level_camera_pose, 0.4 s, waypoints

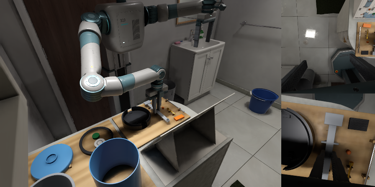R 69 615 720, 0 100 0, 84 0 54, 20. L 369 278 952, 0 100 0, -75 0 -66, 128. Base. Camera 655, -3 56 83, 100 5 0
R517654430500600500584500554020 L592569488500600500425500434128 B500500500

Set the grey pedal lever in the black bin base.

R510642427500600500599500489000
